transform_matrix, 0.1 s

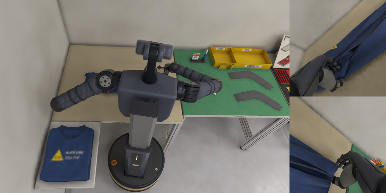R 514 -133 69, 0 1 -100, 99 16 0, 35, tips 15 22 124, 21 72 125, 4 72 126, -13 72 122, -28 74 109. L 298 295 30, 0 0 -100, -99 -16 0, 30, tips 15 -25 124, 21 -69 125, 4 -70 125, -12 -66 122, -28 -68 109. Base. Camera -618 9 1338, 57 0 -82, 12 -99 9
right matrix: -0.157 0.988 0.004 0.514 0.988 0.157 0.005 -0.133 0.004 0.005 -1.000 0.069; gripper: 0.035; thumb: 0.015 0.022 0.124; index: 0.021 0.072 0.125; middle: 0.004 0.072 0.126; ring: -0.013 0.072 0.122; little: -0.028 0.074 0.109
left matrix: 0.156 -0.988 0.003 0.298 -0.988 -0.156 -0.004 0.295 0.004 -0.002 -1.000 0.030; gripper: 0.030; thumb: 0.015 -0.025 0.124; index: 0.021 -0.069 0.125; middle: 0.004 -0.070 0.125; ring: -0.012 -0.066 0.122; little: -0.028 -0.068 0.109
base: 0.000 0.000 0.000

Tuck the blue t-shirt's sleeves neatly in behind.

right index: 0.021 0.071 0.125; middle: 0.004 0.072 0.125
left matrix: 0.156 -0.988 0.002 0.298 -0.988 -0.156 -0.003 0.296 0.003 -0.001 -1.000 0.030; gripper: 0.023; thumb: 0.015 -0.028 0.124; index: 0.021 -0.065 0.125; middle: 0.004 -0.066 0.125; ring: -0.012 -0.062 0.122; little: -0.028 -0.064 0.109
